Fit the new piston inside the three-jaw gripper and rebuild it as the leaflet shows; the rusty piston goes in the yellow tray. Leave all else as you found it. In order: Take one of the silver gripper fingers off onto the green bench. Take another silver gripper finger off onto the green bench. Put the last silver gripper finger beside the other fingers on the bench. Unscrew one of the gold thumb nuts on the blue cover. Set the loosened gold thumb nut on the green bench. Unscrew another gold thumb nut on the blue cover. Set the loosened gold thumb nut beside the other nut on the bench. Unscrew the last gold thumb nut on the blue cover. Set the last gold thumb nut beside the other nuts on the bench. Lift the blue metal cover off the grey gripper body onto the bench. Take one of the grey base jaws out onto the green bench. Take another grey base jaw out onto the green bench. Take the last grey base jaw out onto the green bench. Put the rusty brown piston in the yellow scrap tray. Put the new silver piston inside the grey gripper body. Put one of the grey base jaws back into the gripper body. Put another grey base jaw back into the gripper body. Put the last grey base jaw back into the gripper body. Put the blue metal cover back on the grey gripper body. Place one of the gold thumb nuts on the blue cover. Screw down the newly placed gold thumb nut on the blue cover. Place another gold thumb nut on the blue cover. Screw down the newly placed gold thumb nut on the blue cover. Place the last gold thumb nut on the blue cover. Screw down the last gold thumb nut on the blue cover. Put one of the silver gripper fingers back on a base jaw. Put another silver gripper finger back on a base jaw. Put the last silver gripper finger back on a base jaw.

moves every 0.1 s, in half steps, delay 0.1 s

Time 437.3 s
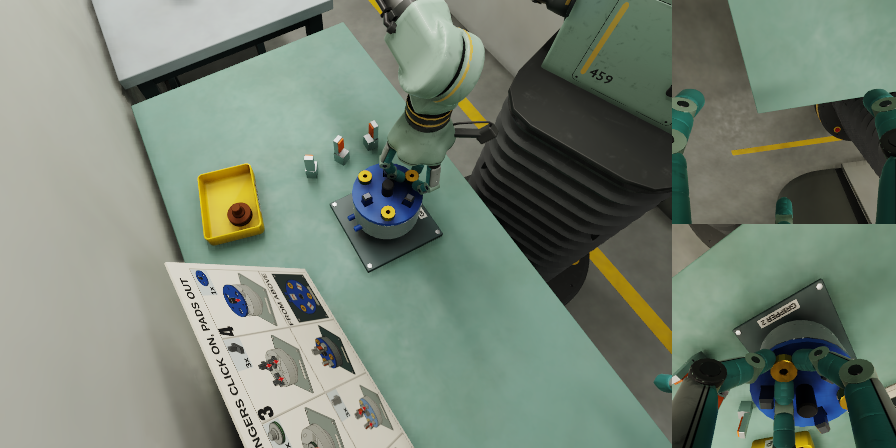C565 R525641338498600501445500416018t500483646i515508646m485509646e500560398 L599619242500600500427500568142t500582647i571459647m429459647e668570252

Rt499512495i488494494m512490493
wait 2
Rt500506498i494497498m506495497
R499498502t500500499i500499500m501500500
R499496502t500499500i501501500m499501500
R499492504i500500499m500500499
R500482504499500497500t500499500i501501500m499500500
R500472504497498497500
R500474504497486497500t500500499
R500482504496470499500
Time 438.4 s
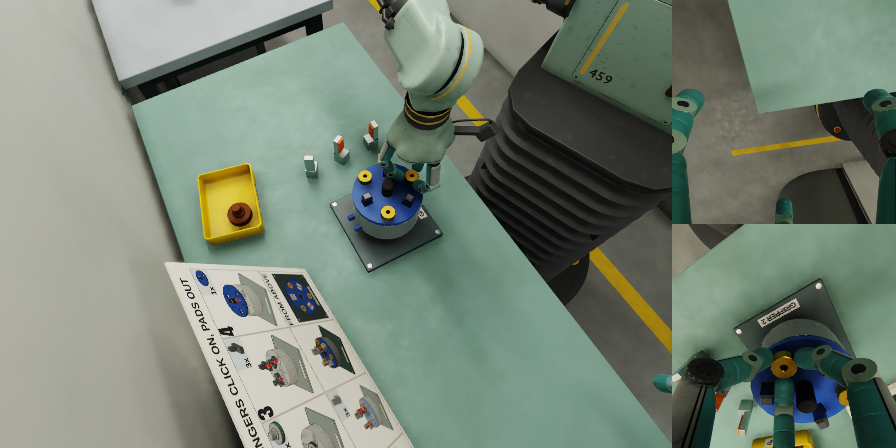C565 R525640338499600501445500416023t500480647i517509646m484509646e500559399 L599619241500600500427500568142t500582647i571459647m429459647e667570252

R501492503498458499500
R501496503500452500500t500503500i497499500m504498500
R502498501500452500500t500504501i496498501
R502498501500452500500m505498500
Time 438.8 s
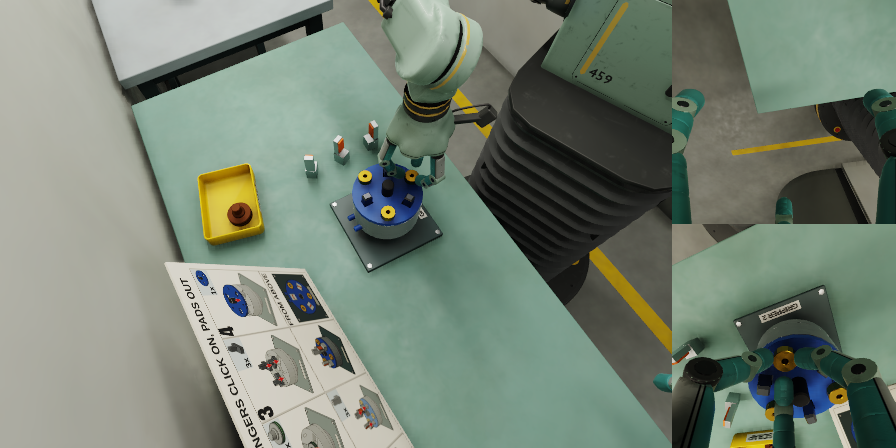C565 R525638338500600500461500408022t500481646i517509646m484509647e500559401 L599619242500600500427500568142t500582647i571459647m429459647e668570252

R501504503500452500500t500504500i496498500m504498500
R499508502500462500500t500503499i496498499m504498499
R501510503500512500500t500506497i492496496m508495496
R501508503500572500500t500501500i497498499m502499499
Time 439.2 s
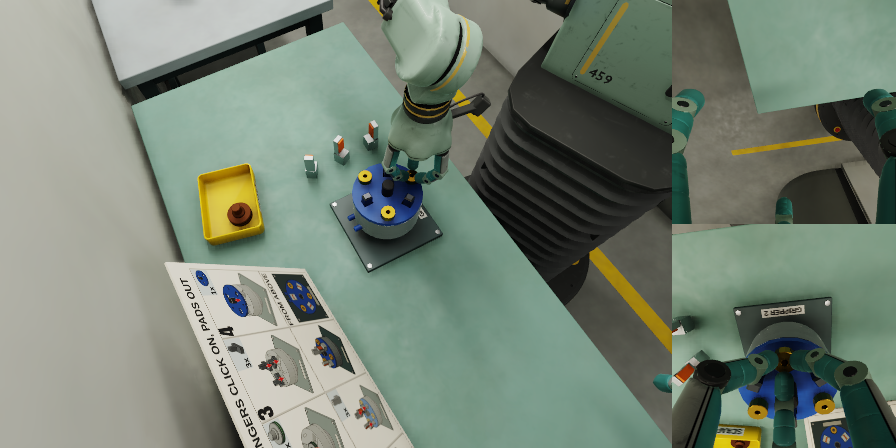C565 R525638338500600500486500401012t500486646i512507647m489507647e500559401 L599619242500600500427500568142t500582647i571459647m429459647e668570252

R500506504500620500500t500504499i493496497m507497497
R502506505501644498500t500506497i488495494m511494494
R502506505501652498500t500507496i487494493m513493493
R502506505501656498500e498508495
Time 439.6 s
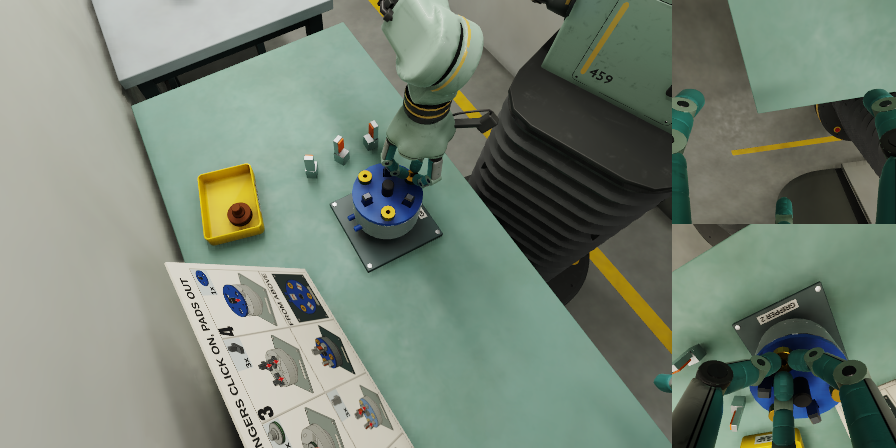C565 R525638337500600499443499418009t500488646i512506646m489506646e499560401 L599619242500600500427500568142t500582647i571459647m429459647e668570252

R502506505501658498500
R503506503501658498500
R503506503501658498500
R503506503501658498500
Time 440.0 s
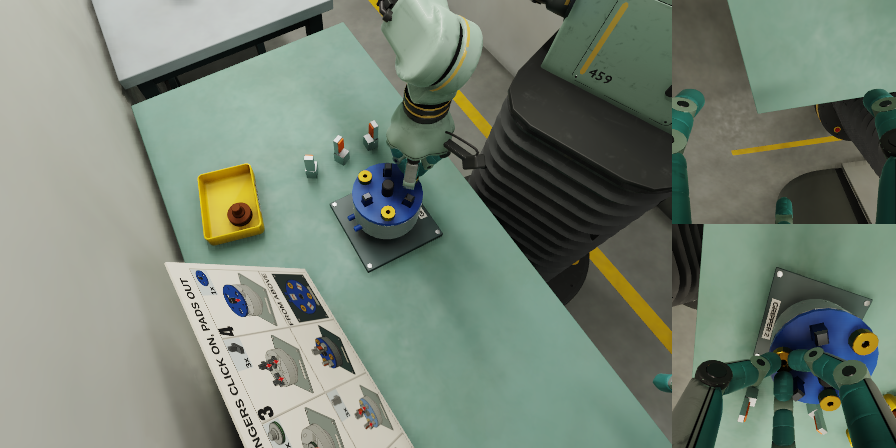C565 R524638338500600499401500486009t500488645i512505646m489506646e499561401 L599619242500600500427500568142t500582647i571459647m429459647e667570252

R501506503501658498500
R501506503500656500500e495510496
R501506503500656500500
R501506503500658500500
